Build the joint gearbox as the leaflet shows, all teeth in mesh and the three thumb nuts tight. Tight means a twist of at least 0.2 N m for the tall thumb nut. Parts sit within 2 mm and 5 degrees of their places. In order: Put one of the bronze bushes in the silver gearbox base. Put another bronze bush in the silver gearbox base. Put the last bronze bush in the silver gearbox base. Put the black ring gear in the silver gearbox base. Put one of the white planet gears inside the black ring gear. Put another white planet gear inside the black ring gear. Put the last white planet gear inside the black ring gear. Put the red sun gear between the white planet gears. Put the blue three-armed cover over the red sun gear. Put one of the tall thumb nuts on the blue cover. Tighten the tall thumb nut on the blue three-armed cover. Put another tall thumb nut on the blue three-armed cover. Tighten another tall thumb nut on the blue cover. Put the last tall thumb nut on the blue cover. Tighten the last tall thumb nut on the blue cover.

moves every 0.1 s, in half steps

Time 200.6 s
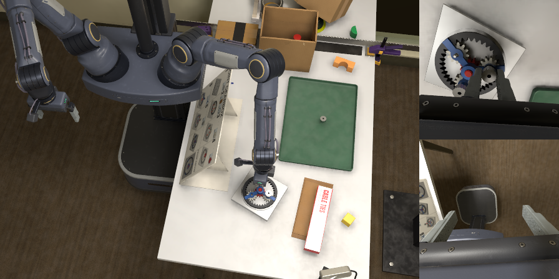C564 R364846436500600500401500514110e343774511 L530939415500600501521499598023e530818463

L498498501500516500500
L498498501500532500500
L501498502500536500500
L500498500500530500500
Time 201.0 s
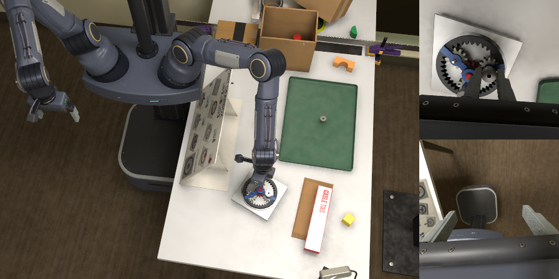C564 R364846436500600500401500514110e343774511 L530939415500600501540499592024e531818463

L498498501500516500500
hold
hold
L498498501500518500500
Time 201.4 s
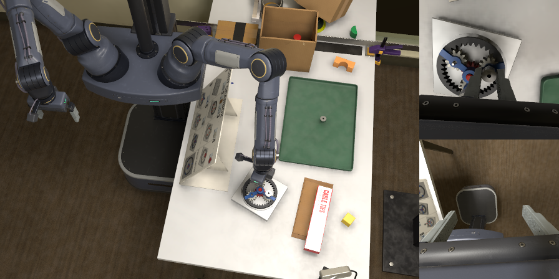C564 R364846436500600500401500514110e343774511 L530939415501600501545499589023e531819464

L498498501500534500500
L498498501500534500500
L498498501498526501500
L498498501498516501500
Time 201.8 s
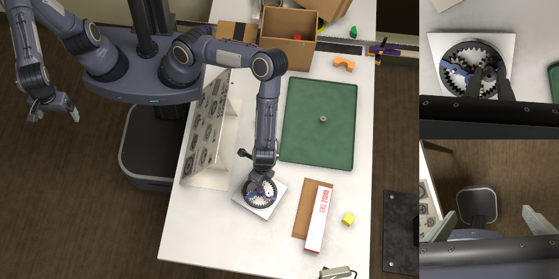C564 R364846436500600500401500514110e343774511 L530939415500600501563499578023e533820465

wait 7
L497498502500502500510
L497498502500502500508
hold
hold
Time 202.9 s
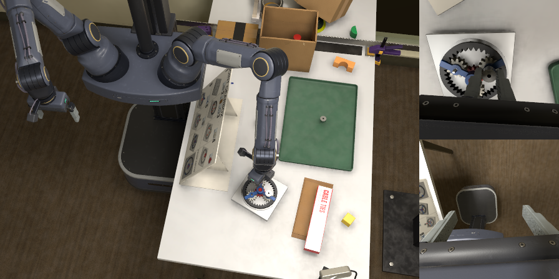C564 R364846436500600500401500514110e343774511 L530939415500600501565499576026e533820465

L498498501
hold
hold
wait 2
L499498503499470498500
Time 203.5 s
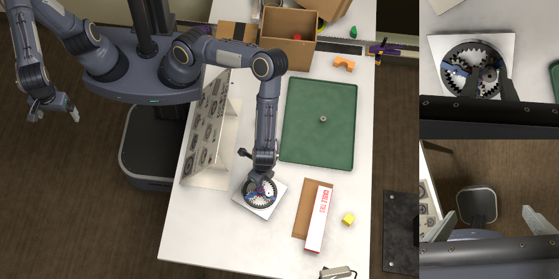C564 R364846436500600500401500514110e343774511 L530939415500600501565499576031e533820465

L499498503499438498500
L498498501500416500500
L498498501500406500500
L498498501499402498500
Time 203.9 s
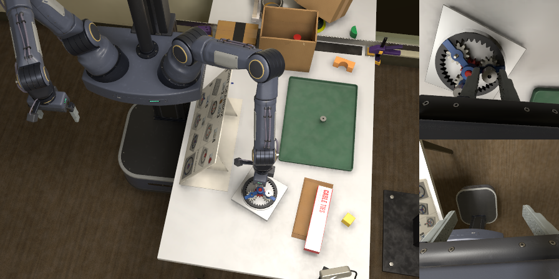C564 R364846436500600500401500514110e343774511 L530939415500600501513499599031e529817462

L498496501499402498469
L498498501500408500500
L499498503500424500500
L499498503500456500500
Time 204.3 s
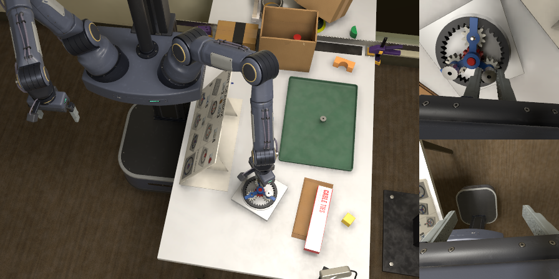C564 R364846436500600500401500514110e343774511 L530939415500600501449500586024e525815458

hold
hold
hold
hold
L498498501500526500500
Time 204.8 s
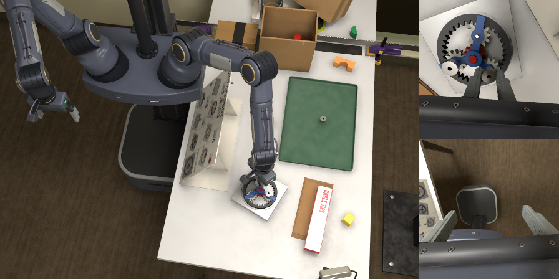C564 R364846436500600500401500514110e343774511 L530939415500600501444500583023e524815458

L498498501500554500500
L499498503500566500500
L499498503500566500500
L498498501500568500500
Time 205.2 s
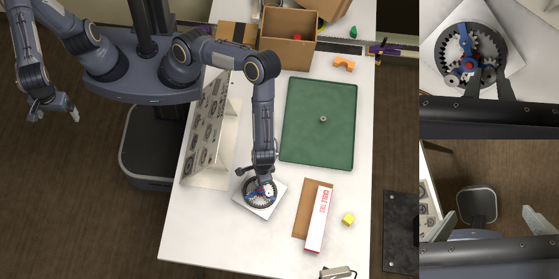C564 R364846436500600500401500514110e343774511 L530939415501600501483499599024e527816460

L498498501500564500500
L498498501500546500500
L500498500500532500500
L498498501500524500500
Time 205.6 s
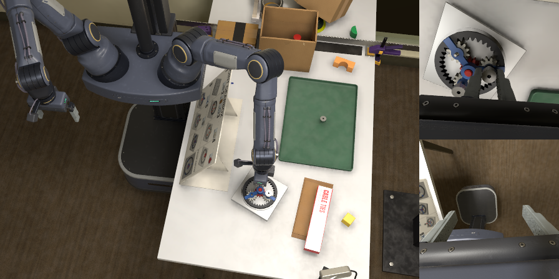C564 R364846436500600500401500514110e343774511 L530939415501600501519499598023e529817462

L498498501500522500500
L498498501500496500500
hold
hold
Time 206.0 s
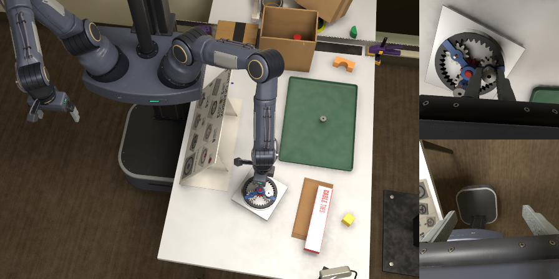C564 R364846436500600500401500514110e343774511 L530939415501600501522499598023e529817462

hold
hold
L498498501500516500500
L498498501500532500500
L501498502500536500500
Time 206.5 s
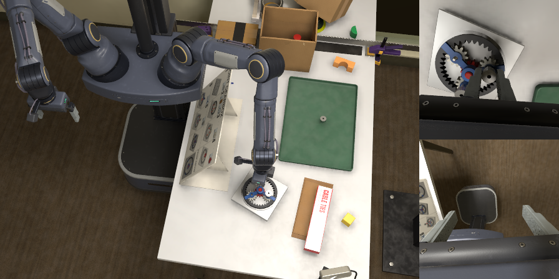C564 R364846436500600500401500514110e343774511 L530939415501600501532499595024e530818462

L500498500500528500500
L498498501500516500500
hold
L498498501
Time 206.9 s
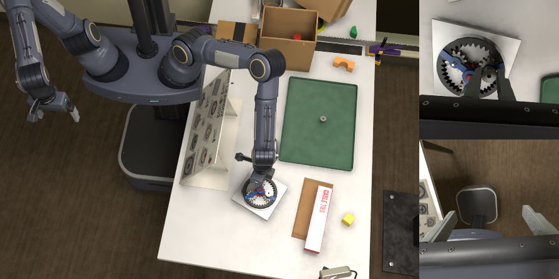C564 R364846436500600500401500514110e343774511 L530939415501600501544498590023e531818463

hold
L498498501500504500500
L498498501500518500500
L498498501500532500500
L498498501500534500500
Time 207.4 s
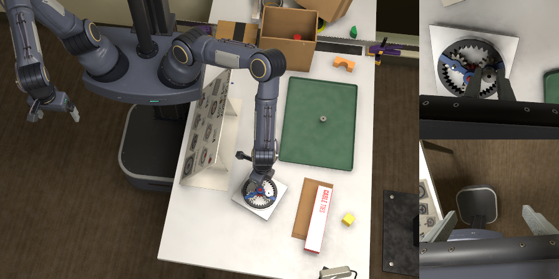C564 R364846436500600500401500514110e343774511 L530939415501600501555498584023e531819464

L498498501498528501500
L498498501498516501500
L498498501500506500500
hold
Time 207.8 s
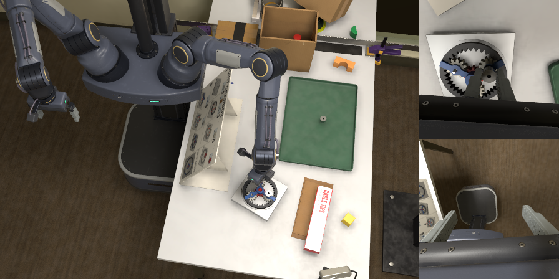C564 R364846436500600500401500514110e343774511 L530939415500600501565499576023e532819464

hold
L498498501500500500510
L498498501500500500508
hold
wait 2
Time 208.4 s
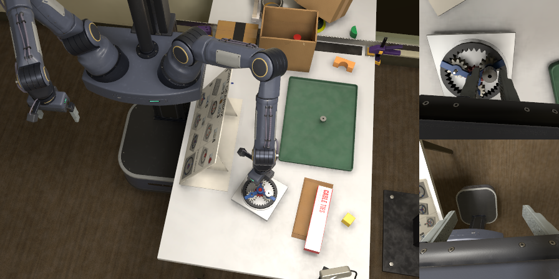C564 R364846436500600500401500514110e343774511 L530939415500600501565499576031e532819464

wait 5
L499498503
hold
hold
L499498503
hold
L499498503500496500500
L499498503499472498500
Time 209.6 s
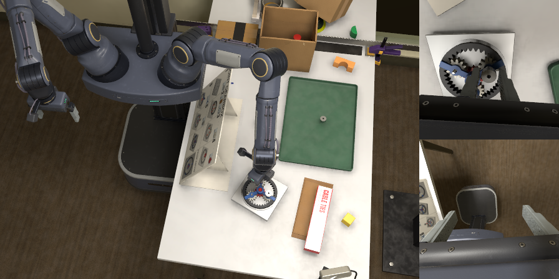C564 R364846436500600500401500514110e343774511 L530939415500600501564499577031e532819465

L500498500499442498500
L498498501500418500500
L498498501500404500500
L498498501499400498500
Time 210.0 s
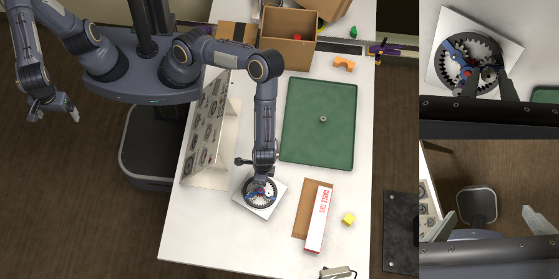C564 R364846436500600500401500514110e343774511 L530939415500600501514499599031e529817462

L498498501499402498469
L499498503499408498500
L499498503500424500500
L499498503500456500500
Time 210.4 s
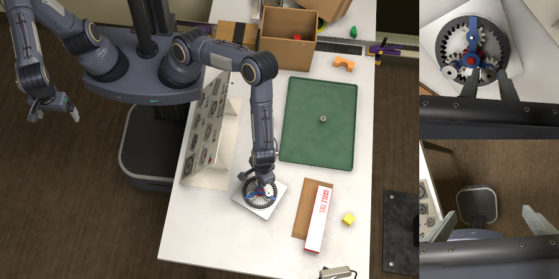C564 R364846436500600500401500514110e343774511 L530939415501600501450500586031e524815458

L498498501500484500500
hold
hold
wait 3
L499498503500526500500
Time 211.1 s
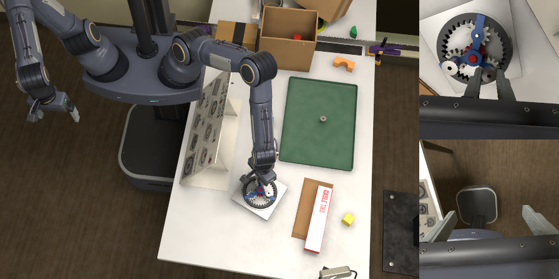C564 R364846436500600500401500514110e343774511 L530939415501600501444500583023e524815458

L499498503500554500500
L499498503500566500500
L497498502500566500500
L497498502501568502500
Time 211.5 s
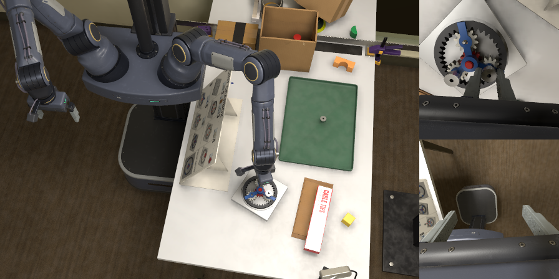C564 R364846436500600500401500514110e343774511 L530939415501600501484499599024e526816460

L499498503500474500500
hold
hold
hold
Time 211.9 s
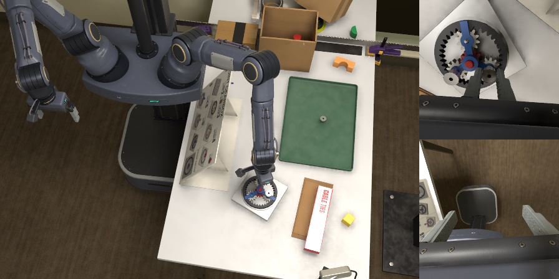C564 R364846436500600500401500514110e343774511 L530939415501600501473500596023e526815459

hold
L499498503500516500500
L499498503500532500500
L498498501500536500500
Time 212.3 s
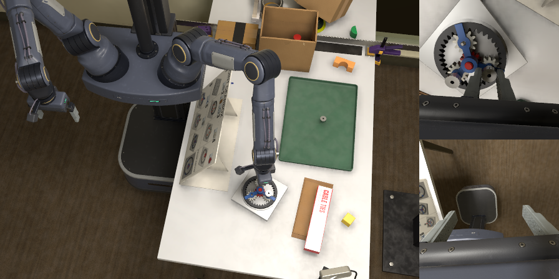C564 R364846436500600500401500514110e343774511 L530939415501600500486500599024e527816460

L498498501500528500500
L498498501500516500500
L498498501500506500500
hold
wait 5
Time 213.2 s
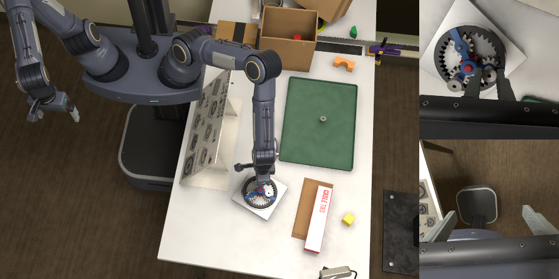C564 R364846436500600500401500514110e343774511 L530939415501600501496499600023e527816461

L498498501500518500500
L498498501500532500500
L498498501500534500500
L498498501500528500500
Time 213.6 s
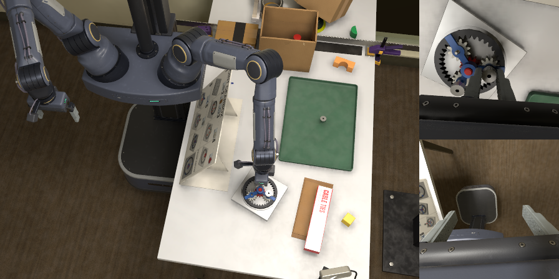C564 R364846436500600500401500514110e343774511 L530939415501600501514499599023e528817461

L500498500500516500500
hold
L498498501
hold
L498498501500502500510
hold
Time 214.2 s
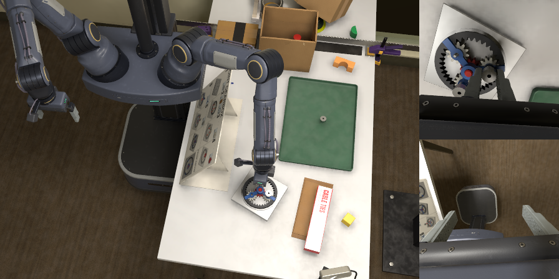C564 R364846436500600500401500514110e343774511 L530939415501600501521499598023e529817462

hold
hold
hold
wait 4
L499480503
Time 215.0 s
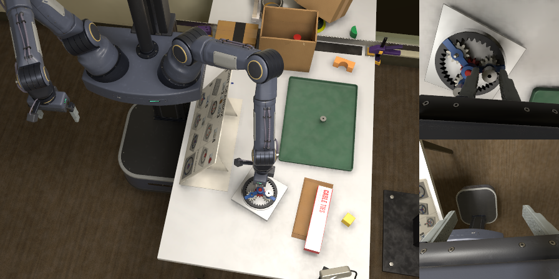C564 R364846436500600500401500514110e343774511 L530939415501600501521499598033e529817462

L504464507500496500503
L525456529500486500500
L547458552500476500500
L564470566498468501500
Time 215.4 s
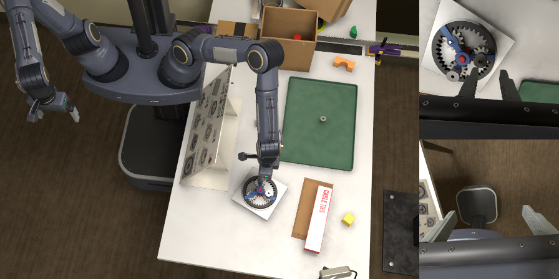C564 R364846436500600500401500514110e343774511 L535931421501600501511499599036e529810469

L567486571498464501500
L568496572500460500500
L562498567500462500500
L559498562500462500500
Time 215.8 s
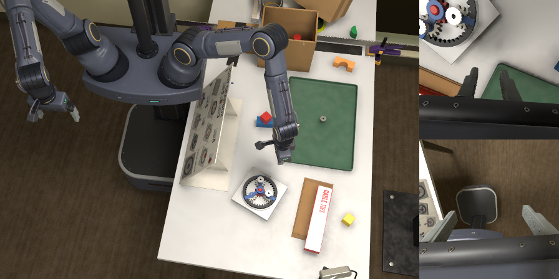C564 R364846436500600500401500514110e343774511 L550929435500600500483500599036e533807478

L556498558500462500500
L555498560500462500500
L552498556500464500500
L554498558500462500500
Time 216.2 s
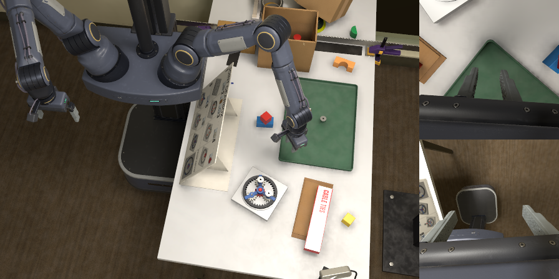C564 R364846436500600500401500514110e343774511 L562929447500600500457500590036e536807485

L554498558500462500500
L554498558499462498500
L554500558499462498500
L555500560500462500500
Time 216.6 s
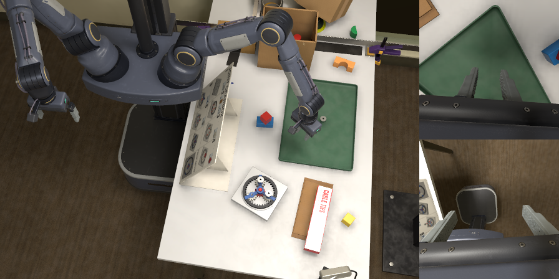C564 R364846436500600500401500514110e343774511 L573929459500600500433500574036e538808491

L559498562500462500500
L559498562500464500500
L561502565500464500500
L564512570500462500500
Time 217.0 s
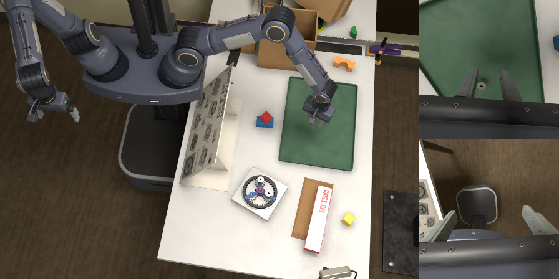C564 R364846436500600500401500514110e343774511 L587930473499600500415500553036e542812497

L561524565499466498500
L545538549499474498500
L526546531500480500500
L513542515502488499500
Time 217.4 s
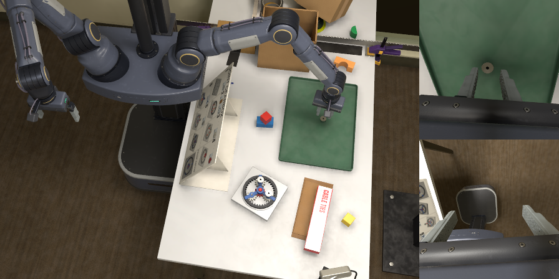C564 R364846436500600500401500514110e343774511 L597937483499600499406500534036e547821501

L504528507501494497500
L499512503
hold
hold
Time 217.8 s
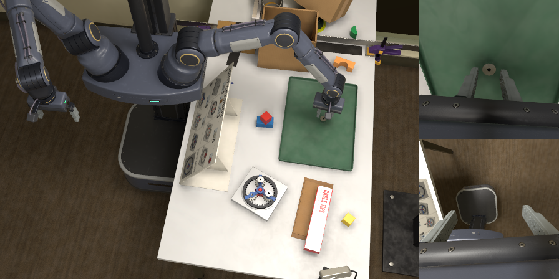C564 R364846436500600500401500514110e343774511 L598942484500600500405501531036e548824500

hold
L500506500
L500516500501500502500
L498522501
L497520499
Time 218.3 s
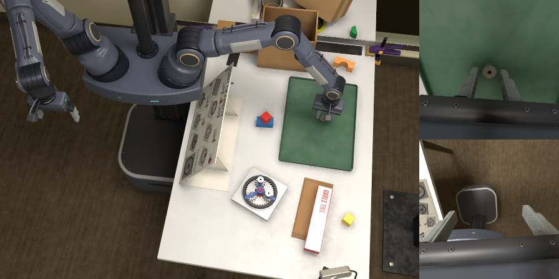C564 R364846436500600500401500514110e343774511 L598945484500600500405499531036e549827500

L497514499
L498508501
hold
hold
